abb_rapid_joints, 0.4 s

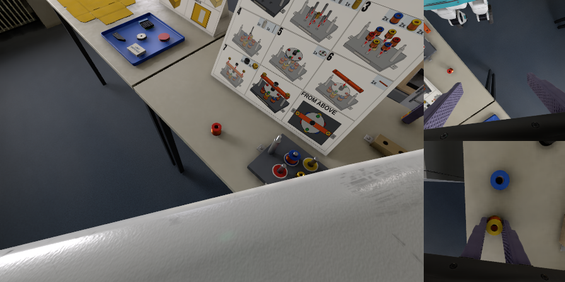R joints 80 80 -103 47 104 -72 -57, 348 -722 21, 0 0 -100, -38 92 0, 29. L joints 143 32 -101 78 -48 115 -129, 397 190 482, 0 0 -100, 0 100 0, 128. Torso joints 409. Base. Head -14 60. Camera 135 -16 511, 49 -12 -87, -24 -97 0
T_ROB_R: MoveAbsJ [80.3,79.8,-103.2,47.4,104.5,-72.2,-56.8], vmax, fine, tool0;
T_ROB_R: g_MoveTo 29.4;
T_ROB_L: MoveAbsJ [142.8,31.7,-101.3,77.6,-48.3,115.5,-128.8], vmax, fine, tool0;
T_ROB_L: g_MoveTo 128.0;
Set_torso [408.5];
Set_base [0.0,0.0,0.0];
Set_head [-13.6,60.0];

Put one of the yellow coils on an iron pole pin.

T_ROB_R: MoveAbsJ [85.5,88.0,-100.4,63.2,97.0,-76.7,-47.5], vmax, fine, tool0;
T_ROB_R: g_MoveTo 0.0;
T_ROB_L: MoveAbsJ [142.9,31.7,-101.3,77.6,-48.3,115.5,-128.8], vmax, fine, tool0;
Set_base [0.1,0.0,0.0];
